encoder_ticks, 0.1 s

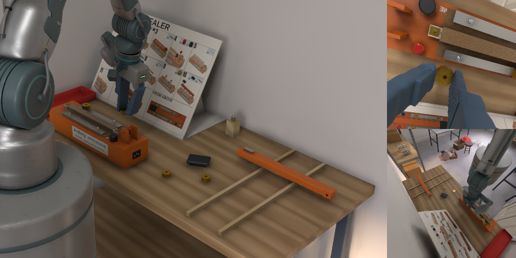R joints -28 39 113 18 26 5, 469 276 115, -1 14 -99, -13 98 15, 22. Torso joints 255. Base. Camera -418 -1043 895, 58 67 -47, 77 -64 4
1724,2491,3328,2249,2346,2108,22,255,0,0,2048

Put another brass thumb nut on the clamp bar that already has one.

1695,2498,3342,2270,2323,2114,14,255,0,0,2048
